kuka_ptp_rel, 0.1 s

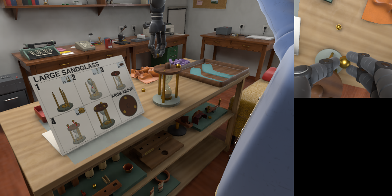R joints 142 31 -130 100 -74 40 -131, 751 -228 238, -1 0 -100, 18 -98 0, 12, tips 0 -18 176, 15 16 178, -15 17 178. Torso joints 439. Base. Camera 24 578 493, 63 -64 -44, -71 -70 -1

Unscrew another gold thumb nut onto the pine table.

PTP_REL {A1 -0.89, A2 0.29, A3 0.04, A4 -0.78, A5 -0.28, A6 -0.67, A7 7.29}
GRIP(0.0)
SET_torso({t1 -1.0})
